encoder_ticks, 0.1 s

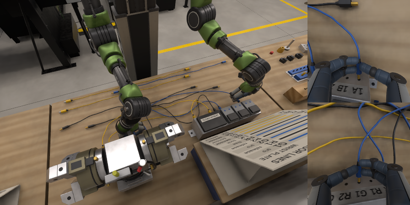R joints -6 6 78 -31 -89 -87, 481 -211 36, -8 14 -99, -6 99 15, 2, tips 0 -9 128, 12 9 131, -12 11 131. L joints 15 8 76 -31 -76 -105, 488 366 36, -5 -14 -99, 9 98 -15, 2, tips 0 10 127, 12 -9 131, -12 -10 131. Torso joints 818. Base. Camera 757 -206 691, -52 18 -84, 35 94 -1
1974,2117,2934,1693,1033,1060,2,0,-9,128,12,9,131,-12,11,131,2215,2138,2908,1694,1187,854,2,0,10,127,12,-9,131,-12,-10,131,818,0,0,2048

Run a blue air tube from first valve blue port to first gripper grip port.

1976,2129,2921,1692,1027,1060,0,0,-1,123,12,-2,123,-12,-2,122,2213,2149,2895,1693,1183,854,0,0,1,123,12,3,123,-12,3,122,818,0,0,2048
